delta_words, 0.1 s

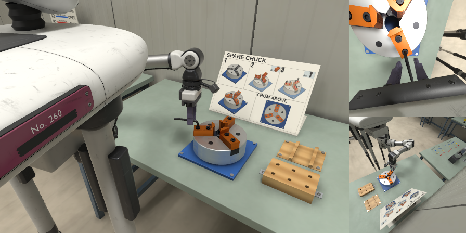R 42 472 752, -3 99 -12, -30 -12 -94, 32. Base. Camera 1463, -2 52 85, 100 4 0

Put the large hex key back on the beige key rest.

R left 1 up 2 away 2 tipnear 9 tipleft 3 close 5 B500500500
